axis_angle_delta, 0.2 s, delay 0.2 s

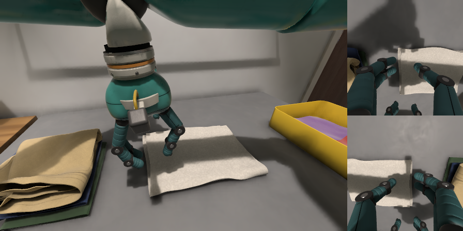R 396 -32 867, 1 -9 -100, -1 100 -9, 37, tips 0 -27 146, 12 27 147, -12 26 147. L 537 -30 867, 1 -9 -100, -4 -100 9, 36, tips 0 27 146, 12 -26 147, -12 -26 146. Base. Head -14 30. Camera 196 -22 1060, 84 -21 -50, -24 -97 0

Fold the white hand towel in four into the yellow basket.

right position: 0.1 0.4 -0.3; rotation: 0.25 0.17 -0.95 1.7; gripper: 3.7; thumb: 0.0 0.0 -0.1; index: 0.0 0.0 0.0; middle: 0.0 0.0 0.0
left position: 0.1 0.0 -0.3; rotation: 0.08 0.31 0.95 1.6; gripper: 3.6; thumb: 0.0 0.0 0.0; index: 0.0 0.0 0.1; middle: 0.0 0.0 0.0
base: 0.0 0.0 0.0
